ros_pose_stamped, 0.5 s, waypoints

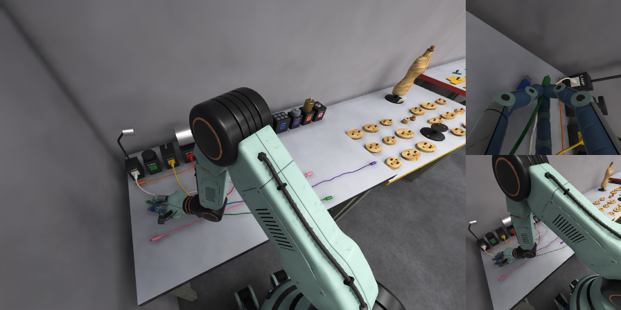R 444 330 56, 54 75 -39, 81 -34 47, 2, tips 0 -9 147, 7 5 146, -8 5 147. Base. Camera 47 181 681, 62 -24 -75, -36 -93 0
pose: {position: {x: 0.4442, y: 0.3300, z: 0.0561}, orientation: {x: -0.615, y: -0.561, z: -0.542, w: 0.111}}
gripper: {position: 0.0019}
thumb: {thumb_x: 0.0000, thumb_y: -0.0085, thumb_z: 0.1470}
index: {index_x: 0.0071, index_y: 0.0047, index_z: 0.1464}
middle: {middle_x: -0.0082, middle_y: 0.0054, middle_z: 0.1471}
base: {forward: 0.0000, left: 0.0000, turn_left: 0.000}

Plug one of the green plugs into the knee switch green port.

pose: {position: {x: 0.4652, y: 0.3334, z: 0.0695}, orientation: {x: -0.661, y: -0.473, z: -0.582, w: 0.030}}
gripper: {position: 0.0000}
thumb: {thumb_x: 0.0000, thumb_y: -0.0030, thumb_z: 0.1448}
index: {index_x: 0.0052, index_y: 0.0042, index_z: 0.1458}
middle: {middle_x: -0.0012, middle_y: -0.0009, middle_z: 0.1430}
